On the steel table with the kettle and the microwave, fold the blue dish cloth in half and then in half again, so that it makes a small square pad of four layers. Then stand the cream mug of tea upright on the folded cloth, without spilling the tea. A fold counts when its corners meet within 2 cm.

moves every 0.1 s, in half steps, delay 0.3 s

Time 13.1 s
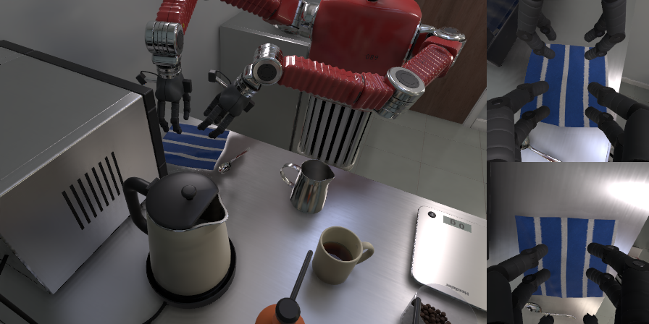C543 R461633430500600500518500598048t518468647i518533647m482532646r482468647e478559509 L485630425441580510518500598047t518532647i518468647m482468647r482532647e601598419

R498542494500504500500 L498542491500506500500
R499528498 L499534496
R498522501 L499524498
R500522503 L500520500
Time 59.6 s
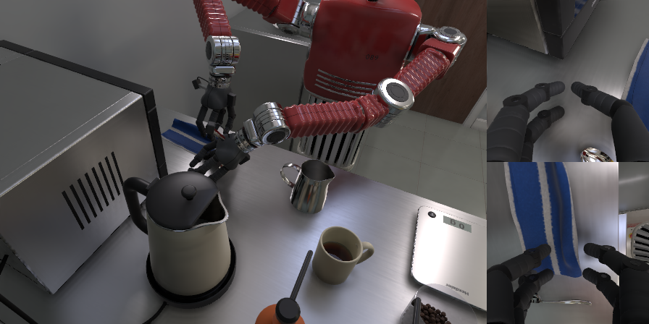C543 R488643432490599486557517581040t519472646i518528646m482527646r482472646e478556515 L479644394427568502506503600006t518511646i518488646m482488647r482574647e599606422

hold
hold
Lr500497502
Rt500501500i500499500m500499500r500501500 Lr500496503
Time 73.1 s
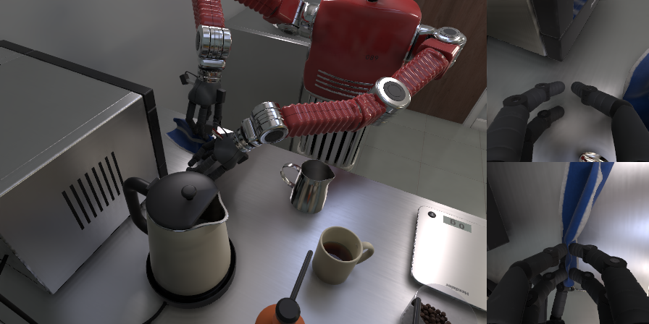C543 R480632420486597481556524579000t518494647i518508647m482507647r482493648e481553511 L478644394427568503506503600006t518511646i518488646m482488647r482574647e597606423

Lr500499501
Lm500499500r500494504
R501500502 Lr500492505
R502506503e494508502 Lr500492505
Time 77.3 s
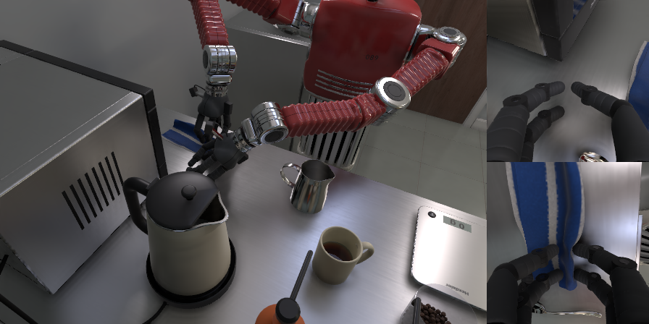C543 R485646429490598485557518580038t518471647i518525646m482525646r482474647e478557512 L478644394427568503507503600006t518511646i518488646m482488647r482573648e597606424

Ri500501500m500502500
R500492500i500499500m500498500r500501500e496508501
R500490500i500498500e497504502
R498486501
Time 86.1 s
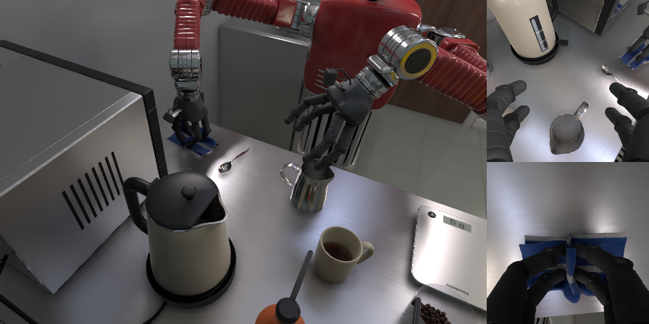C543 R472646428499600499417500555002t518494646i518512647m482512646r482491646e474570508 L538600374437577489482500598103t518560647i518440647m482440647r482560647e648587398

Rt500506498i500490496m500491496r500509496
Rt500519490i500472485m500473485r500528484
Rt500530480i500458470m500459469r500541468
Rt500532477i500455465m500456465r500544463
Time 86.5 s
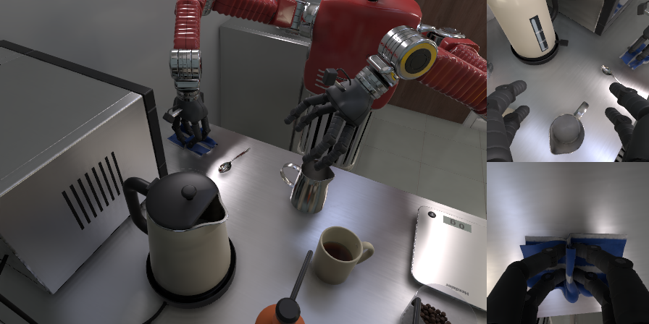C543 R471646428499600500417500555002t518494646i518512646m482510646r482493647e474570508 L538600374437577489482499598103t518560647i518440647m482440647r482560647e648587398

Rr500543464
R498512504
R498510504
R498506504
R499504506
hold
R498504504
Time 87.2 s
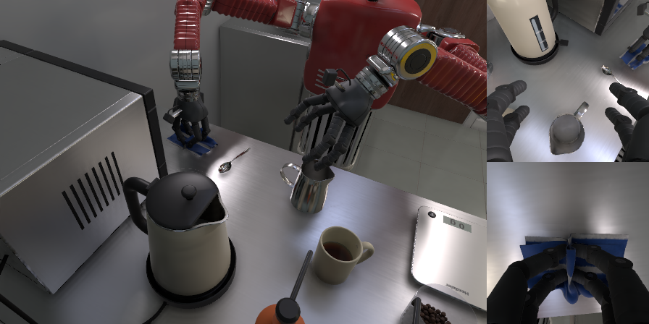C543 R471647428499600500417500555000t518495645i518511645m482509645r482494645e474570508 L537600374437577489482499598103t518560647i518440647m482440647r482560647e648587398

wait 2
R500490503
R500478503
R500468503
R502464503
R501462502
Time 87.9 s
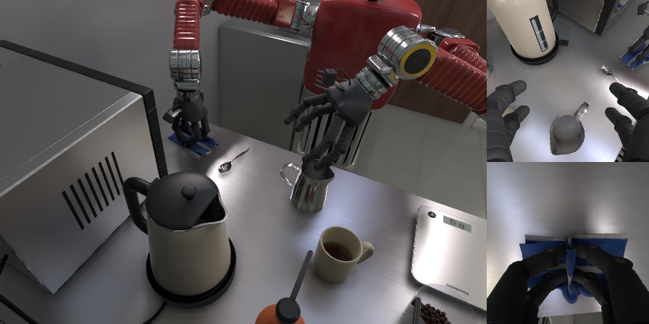C543 R471646428500600500417499555000t518495645i518511645m482509645r482494645e474569509 L537600374437577489482499598103t518560647i518440647m482440647r482560647e648587398

R500458500
R501452502
R504446502
R509446498
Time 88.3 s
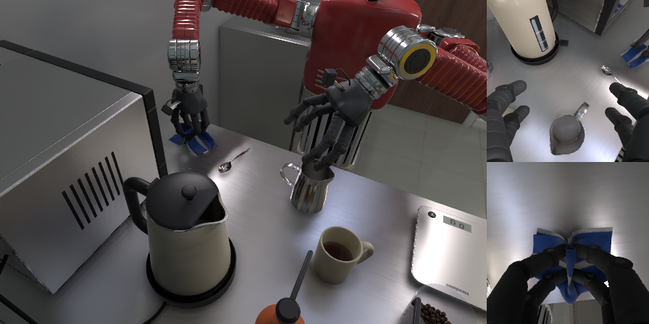C543 R471638428500600500417500555000t518495645i518511645m482509645r482494645e475566509 L537600374437577489482499598103t518560647i518440647m482440647r482560647e648587398

R518452493e507488497
R534464488
R547480483
R557490478
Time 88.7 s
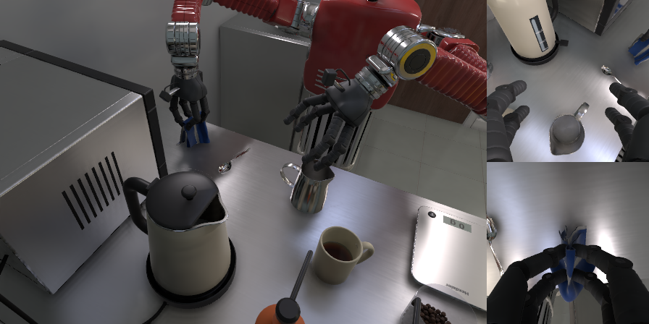C543 R472628428500600500417500555000t518495645i518511645m482509645r482494645e477562509 L537600374437577489482499598103t518560647i518440647m482440647r482560647e648587398

R558496477
R557498478
R557500478499500498500
R552500482e513500477
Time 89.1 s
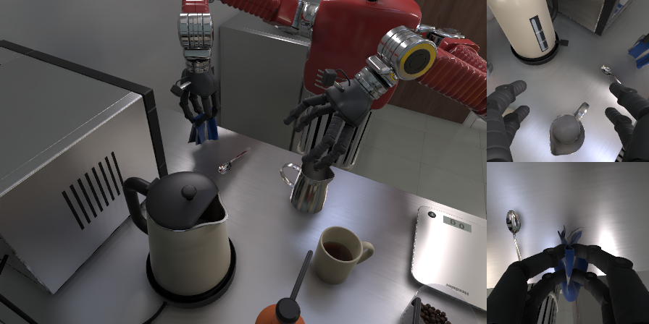C543 R484624423500600501417499555000t518495645i518511645m482509645r482494645e480559504 L537600374437577489482499598103t518560647i518440647m482440647r482560647e648587398

R540498486e505512481
R522498493e500514487
hold
hold
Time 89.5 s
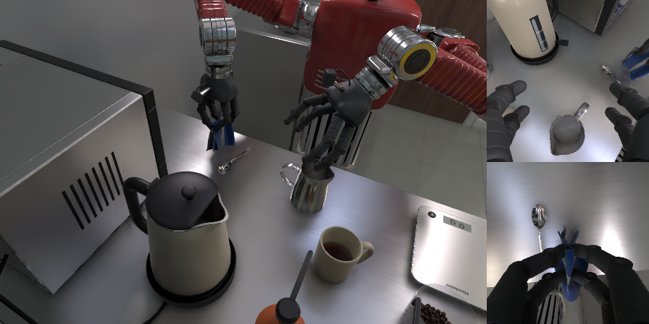C543 R494625419500600500417500555000t518495645i518511645m482509645r482494645e483559500 L537600374437577489482499598103t518560647i518440647m482440647r482560647e648587398

hold
hold
hold
hold
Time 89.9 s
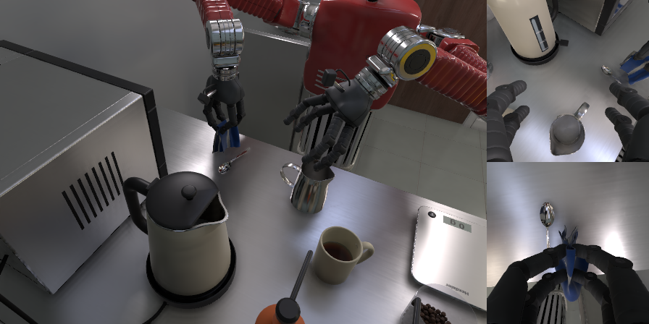C543 R495625418500600500417500555000t518495645i518511645m482509645r482494645e483560499 L537600374437577489482499598103t518560647i518440647m482440647r482560647e648587398

hold
hold
hold
hold
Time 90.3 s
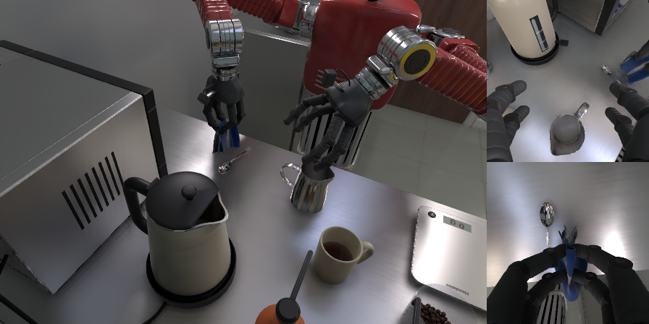C543 R495625418500600500417500555000t518495645i518511645m482509645r482494645e483560499 L537600374437577489482499598103t518560647i518440647m482440647r482560647e648587398

hold
hold
R497510505
R491524507498500497500
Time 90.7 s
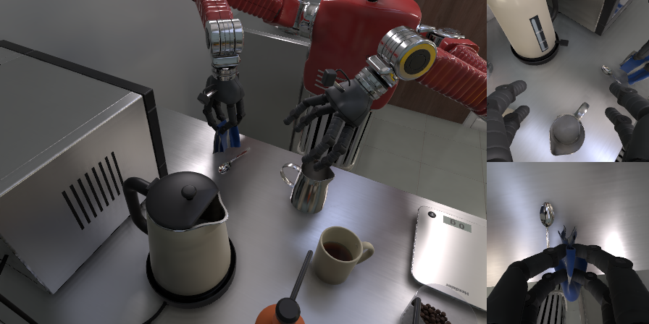C543 R495625418500600500417500555000t518495645i518511645m482509645r482494645e483560499 L537600374437577489482499598103t518560647i518440647m482440647r482560647e648587398

R484530512493500491500
R480526516489500483500
R475520520485500478500
R473518521484500477500
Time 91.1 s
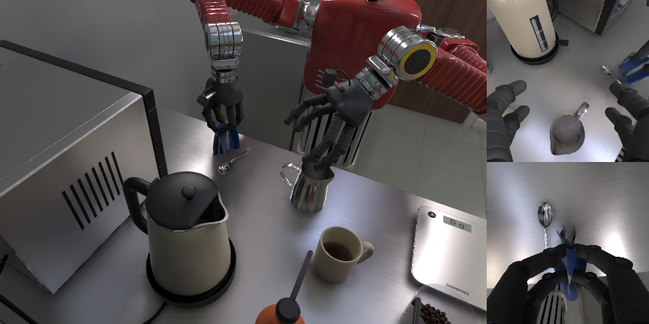C543 R494629419502600499417502555000t518495645i518511645m482509645r482494645e480562502 L537600374437577489482499598103t518560647i518440647m482440647r482560647e648587398

R472520520483500475500
R474518518483500475500e475524548
R473518521484500474500e481514543
R472514520486500476500m500457466e484514541
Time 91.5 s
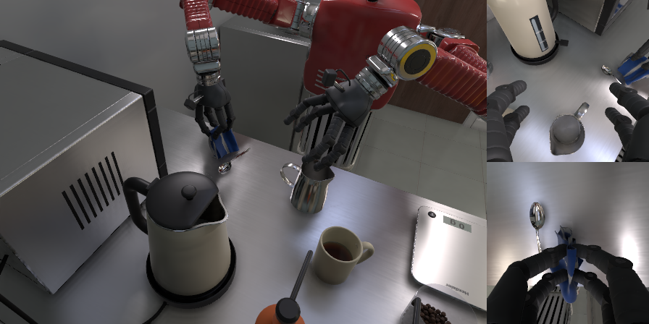C543 R488634423520597487419524554000t518495645i518511645m482509645r482494645e473569512 L537600374437577489482499598103t518560647i518440647m482440647r482560647e648587398

R472516520487500480500e486516534
R472518520488500482500e488518533
R472516520489500483500e490516526
R473516521490500485500i500456467e492514522 L501496502
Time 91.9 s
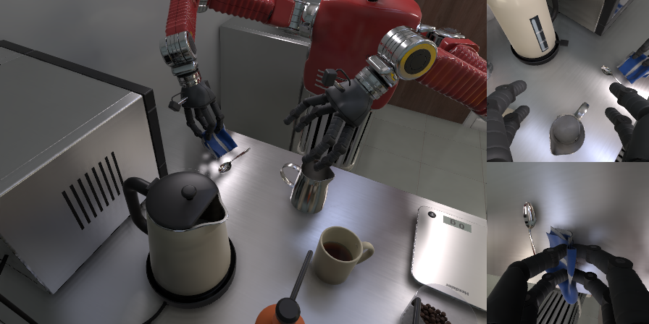C543 R483638426536590477425543550000t519495645i518510645m482509645r482494645e469572521 L537600374437577489482499598103t518560647i518440647m482440647r482560647e648587398

R477514519490500488500e493512521
R480512516491500489500
hold
R497500502
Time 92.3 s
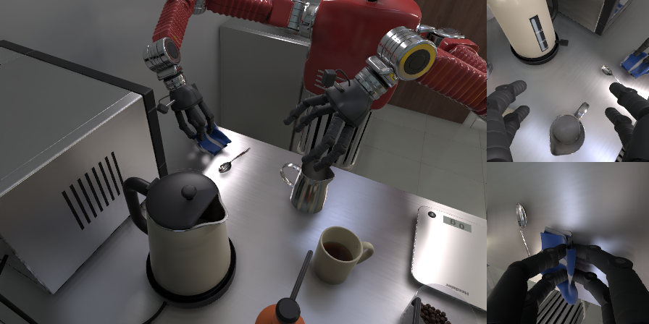C543 R478642430545585471429553547000t519495645i518510645m482509645r482494645e467575526 L537600374437577489482499598103t518560647i518440647m482440647r482560647e648587398

R500496500
hold
hold
hold
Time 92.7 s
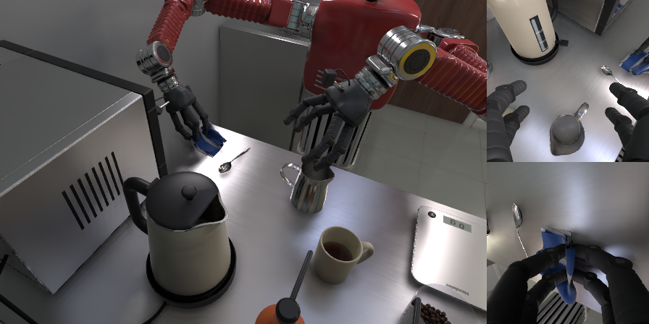C543 R476643431548582469431557545000t519495645i518510645m482509645r482494645e467577527 L537600374437577489482499598103t518560647i518440647m482440647r482560647e648587398

R502496503
hold
hold
R501496502
hold
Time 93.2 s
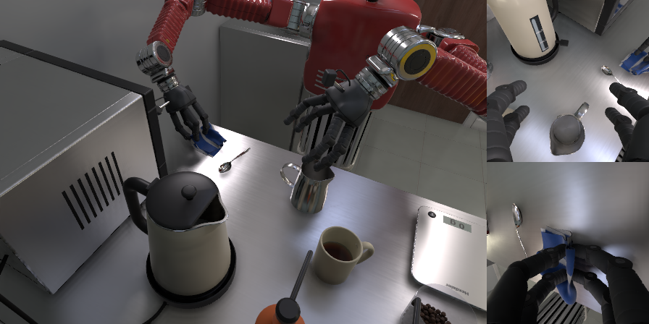C543 R476643431548582469431557545000t519495645i518510645m482509645r482494645e467577528 L537600374437577489482499598103t518560647i518440647m482440647r482560647e648587398

hold
L482504512498502501500
L459512522497506502500
L438520532497510502500
L429524536497512502500
L421528542497512502500
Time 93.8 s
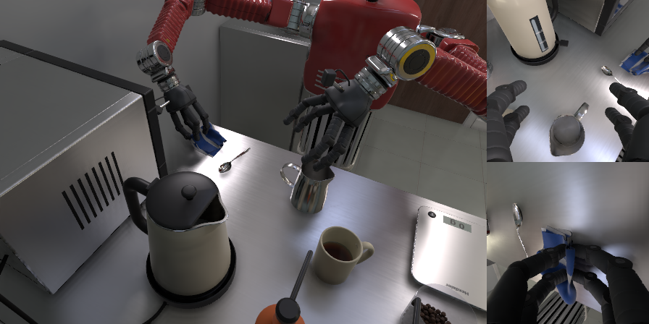C543 R476643431548582469431557545000t519495645i518510645m482509645r482494645e467577528 L535601375436576489483500599103t518560647i518440647m482440647r482560647e645588398

L418528542495512504500
L418530542495512504500
L424532540498512504500
L432534537498510504500
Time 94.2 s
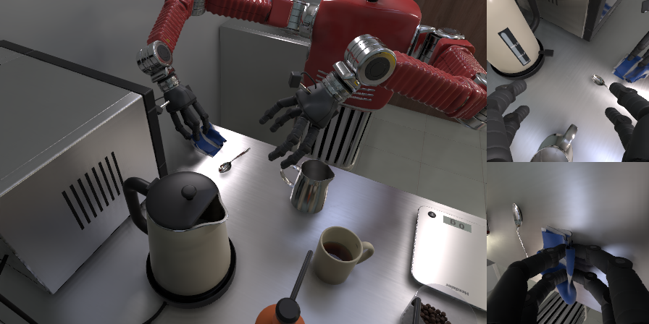C543 R476643431548582469431557545000t519495645i518510645m482509645r482494645e467577528 L517608384434575494493502600103t518560647i518440647m482440647r482560647e632590401

L438538532498510504500
L449540526497508502500
L456544525498508501500
L460548524500506503500
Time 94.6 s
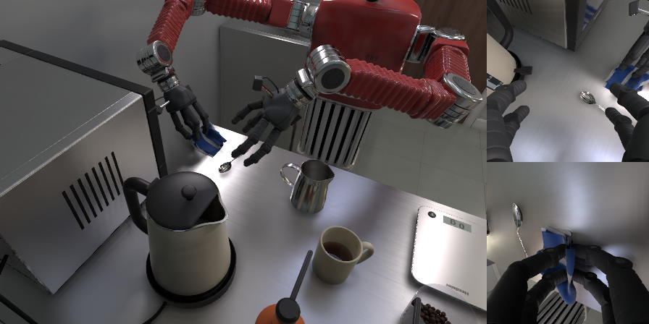C543 R476643431548582469431557545000t519495645i518510645m482509645r482494645e467577528 L503615391432574498500503600103t518560647i518440647m482440647r482560647e620594406

L463548522500506503500
L465550517500506503500
L468546518500506503500
L476538514
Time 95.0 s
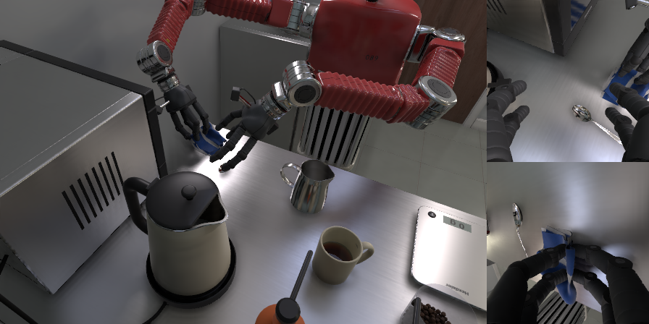C543 R476643431548582469431557545000t519495645i518510645m482509645r482494645e467577528 L492627396431573501506504600103t518560647i518440647m482440647r482560647e612599411

L486528508
L494524505
L498524504
L498522504500502500500
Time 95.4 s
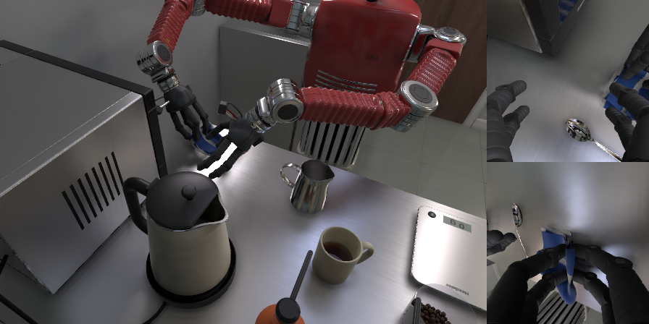C543 R476643431548582469431557545000t519495645i518510645m482509645r482494645e467577528 L487635399431572503509504600103t518560647i518440647m482440647r482560647e607604414

L498522504
L497522502
L497520502
L500510503
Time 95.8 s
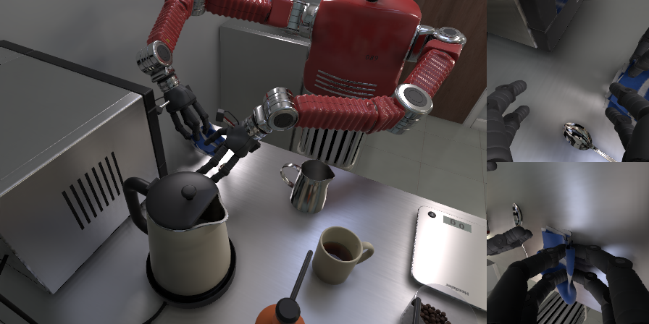C543 R476643431548582469431557545000t519495645i518510645m482509645r482494645e467577528 L486641400431572504510504599103t518560647i518440647m482440647r482560647e607606415

hold
hold
hold
R504496499 Lr500501500
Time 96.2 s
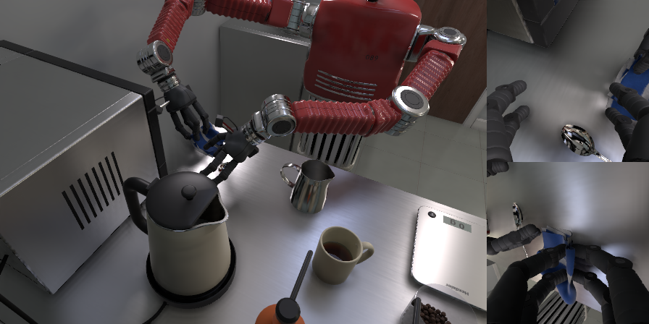C543 R476643431548582469431557545000t519495645i518510645m482509645r482494645e467577528 L486644400430572505510503599103t518560647i518440647m482440647r482559647e606608416

R509494498e503488495
R513494497e505482493 Lr500502500
R513494497e505484496
R512496498501500502500e505486496
R512498498e505486493
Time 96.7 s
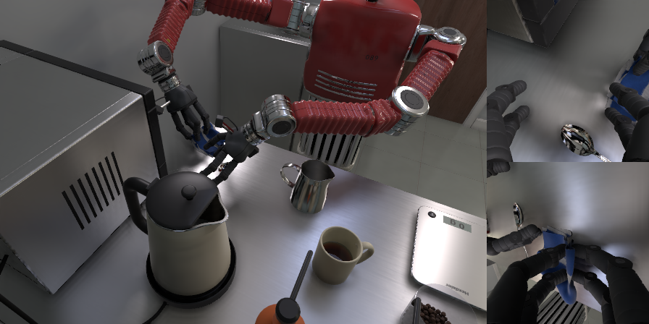C543 R478643431548582469431557545000t519495645i518510645m482509645r482494645e468574527 L486644400430572505510503599103t518560647i518440647m482440647r482559646e606608416

R512500496502500503500e507484489
R510500497502500503500e507484489 Lr500502500
R507498499
R503496500
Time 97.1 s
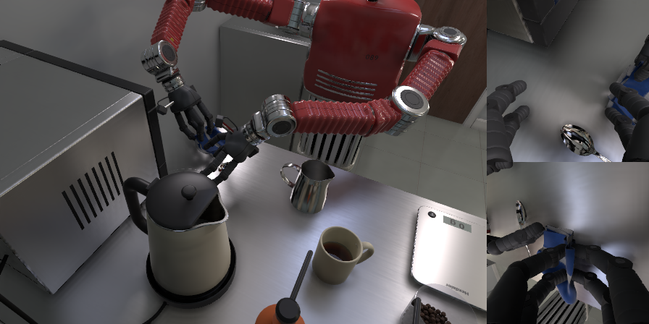C543 R480643430547583469431556546000t519495645i518510645m482509645r482494645e469571525 L486644400430572505510503599103t518560647i518440647m482440647r482559646e606608416

Lr500502500
hold
Lr500503500
hold
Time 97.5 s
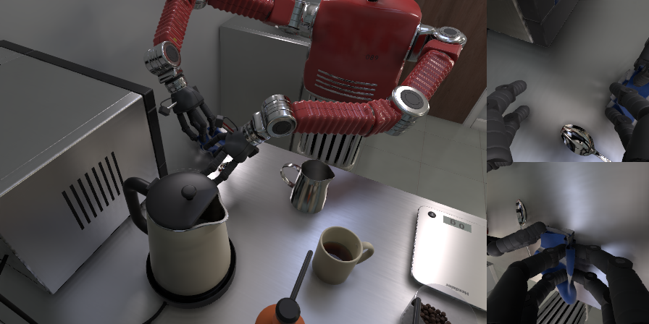C543 R481643430546584470430555546000t519495645i518510645m482509645r482494645e469570524 L486644400430572505510503599103t518560647i518440647m482440647r482559647e606608416

Lt500481500
Lt500466501
Lt500472502
Lt500477501
Lt500477498
hold
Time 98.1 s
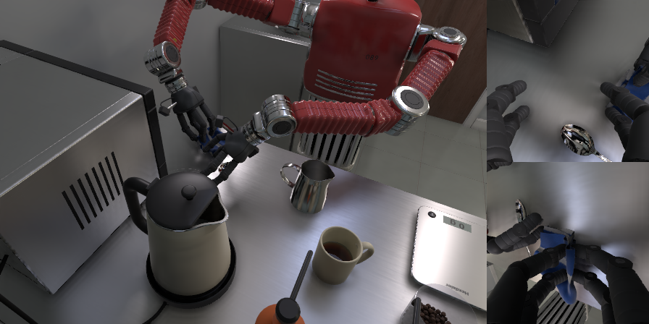C543 R481643430546584470430555546000t519495645i518510645m482509645r482494645e469570524 L486644400430572505510503599078t518535648i518440647m482440647r482560647e606608416

hold
hold
hold
hold
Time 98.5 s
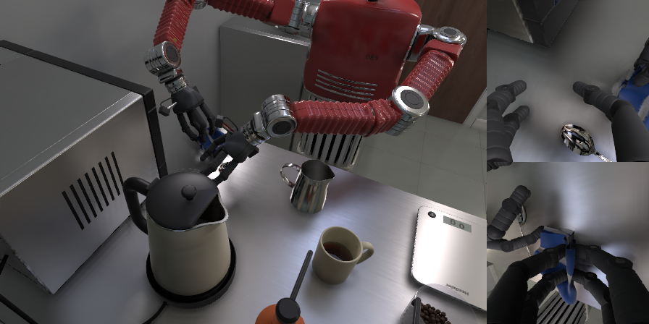C543 R481643430546584470430555546000t519495645i518510645m482509645r482494645e469570524 L486644400430572505510503599053t518509647i518440647m482440647r482560647e606608416

R504492499503500507500
R507488497508500514500
R512482493512500518500
R514480492516500523500
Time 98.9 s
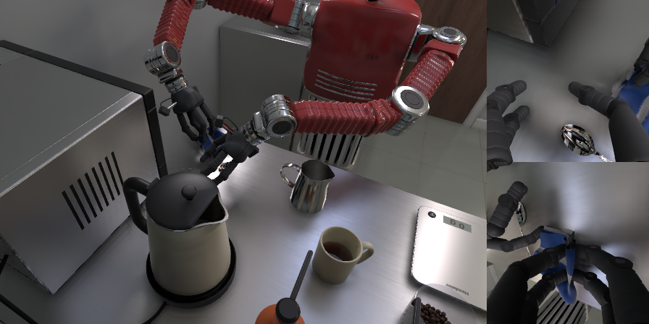C543 R481643429544585471429553547000t519495645i518510645m482509645r482494645e470569524 L486644400431572505510503599051t518508646i518440647m482440647r482560647e606608416

R517480492518500529500
R517482492519500531500
R514486492518500529500e535462457
R511492494517500525500e526480462
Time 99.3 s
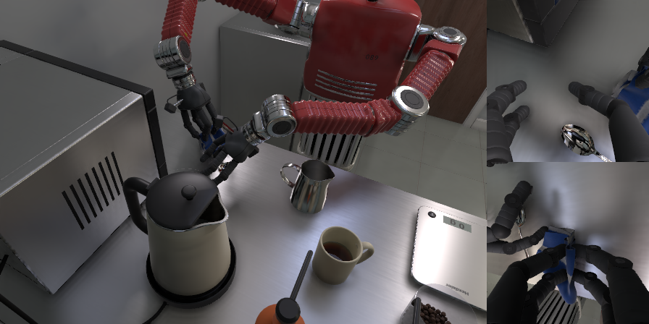C543 R483640428529594481422535552000t519495645i518510645m482509645r482494645e475560517 L486644400430572505510503599051t518508646i518440647m482440647r482560647e606608416

R504504499512500518500e513496474
R498512504507500512500
R495516507505500506500e495514497
R492516506502500503500e490518500
